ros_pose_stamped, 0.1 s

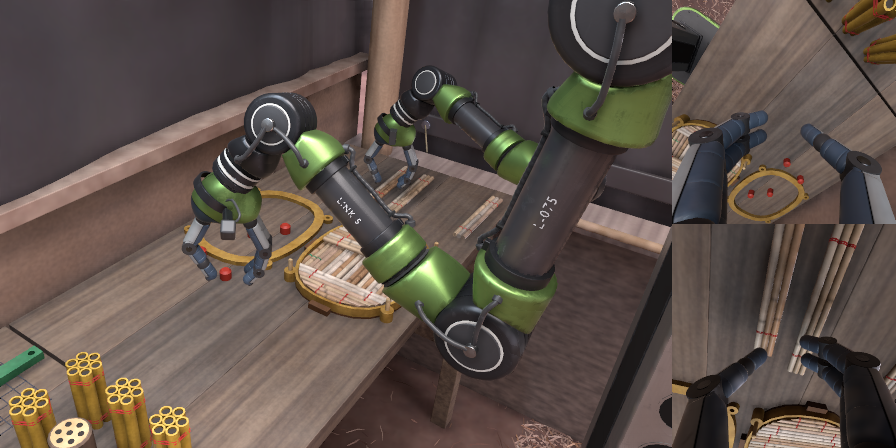R 467 -373 54, -1 0 -100, -97 -23 0, 36, tips 0 -27 145, 12 25 146, -12 26 147. L 493 223 168, 0 0 -100, 87 50 0, 36, tips 0 27 145, 12 -26 147, -12 -26 146. Base. Camera 91 787 675, 34 -78 -53, -90 -43 5
right_pose: {position: {x: 0.4666, y: -0.3727, z: 0.0544}, orientation: {x: -0.783, y: 0.621, z: 0.003, w: 0.000}}
right_gripper: {position: 0.0356}
right_thumb: {thumb_x: 0.0000, thumb_y: -0.0272, thumb_z: 0.1452}
right_index: {index_x: 0.0115, index_y: 0.0253, index_z: 0.1461}
right_middle: {middle_x: -0.0115, middle_y: 0.0258, middle_z: 0.1468}
left_pose: {position: {x: 0.4927, y: 0.2230, z: 0.1679}, orientation: {x: 0.500, y: 0.866, z: 0.000, w: 0.001}}
left_gripper: {position: 0.0360}
left_thumb: {thumb_x: 0.0000, thumb_y: 0.0271, thumb_z: 0.1452}
left_index: {index_x: 0.0115, index_y: -0.0258, index_z: 0.1467}
left_middle: {middle_x: -0.0115, middle_y: -0.0261, middle_z: 0.1465}
base: {forward: 0.0000, left: 0.0000, turn_left: 0.000}

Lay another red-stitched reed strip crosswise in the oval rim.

right_pose: {position: {x: 0.4774, y: -0.4160, z: 0.0477}, orientation: {x: -0.714, y: 0.700, z: 0.001, w: -0.001}}
right_gripper: {position: 0.0352}
right_thumb: {thumb_x: 0.0000, thumb_y: -0.0268, thumb_z: 0.1460}
right_index: {index_x: 0.0115, index_y: 0.0255, index_z: 0.1461}
right_middle: {middle_x: -0.0115, middle_y: 0.0256, middle_z: 0.1468}
left_pose: {position: {x: 0.4925, y: 0.2231, z: 0.1679}, orientation: {x: 0.500, y: 0.866, z: 0.000, w: 0.001}}
left_gripper: {position: 0.0363}
left_thumb: {thumb_x: 0.0000, thumb_y: 0.0265, thumb_z: 0.1453}
left_index: {index_x: 0.0115, index_y: -0.0255, index_z: 0.1467}
left_middle: {middle_x: -0.0115, middle_y: -0.0268, middle_z: 0.1465}
base: {forward: 0.0000, left: 0.0002, turn_left: 0.000}
